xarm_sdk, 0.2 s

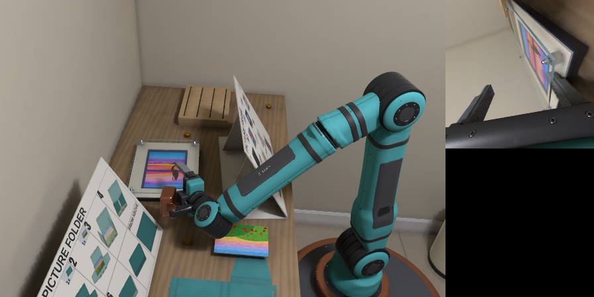R 496 425 81, 97 -20 -16, -14 11 -98, 91. Base. Camera -342 1015 1001, 59 -53 -61, -65 -76 4
arm.set_servo_cartesian([495.7, 425.3, 81.4, -99.0, 4.6, -102.6])
arm.set_gripper_position(706)
base.move(0.0, 0.0, 0.0)

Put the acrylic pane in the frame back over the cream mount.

arm.set_servo_cartesian([483.9, 427.5, 82.0, -99.1, 4.7, -102.6])
arm.set_gripper_position(705)
base.move(0.1, -0.1, 0.0)
